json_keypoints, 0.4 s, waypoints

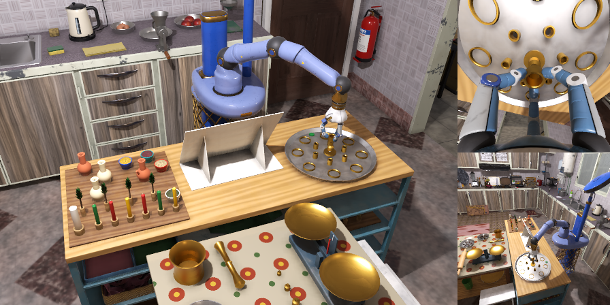R 599 303 106, 0 0 -100, -100 9 0, 29, tips 0 -22 146, 21 12 146, -19 11 146. Base. Camera 1938 -661 1176, -76 27 -59, 33 94 0
{"arm": {"points": [599.2, 302.9, 225.8, 623.3, 300.3, 105.7, 574.2, 304.8, 105.9], "thumb": [0.0, -21.8, 146.3], "index": [20.7, 11.9, 146.0], "middle": [-19.2, 11.4, 146.1]}, "base": [0.0, 0.0, 0.000]}

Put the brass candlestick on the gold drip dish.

{"arm": {"points": [599.1, 303.2, 216.4, 615.9, 301.3, 96.4, 581.5, 304.5, 96.5], "thumb": [0.0, -8.9, 141.0], "index": [6.4, 1.7, 138.9], "middle": [-5.8, 2.7, 139.8]}}
